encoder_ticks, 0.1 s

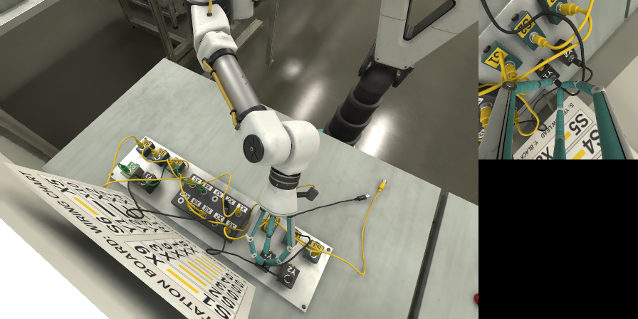R joints 88 44 -95 95 -122 53 -131, 706 -115 89, 62 16 -77, 75 17 64, 18, tips 0 -21 199, 9 9 201, -6 9 200. Torso joints 383. Base. Camera 771 -139 688, -40 -22 -89, -46 89 -2
3045,2546,971,3126,655,2653,562,18,0,-21,199,9,9,201,-6,9,200,383,0,0,2048

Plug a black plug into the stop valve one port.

3038,2543,967,3121,651,2651,563,3,0,-22,199,3,4,198,-1,4,198,382,0,0,2048
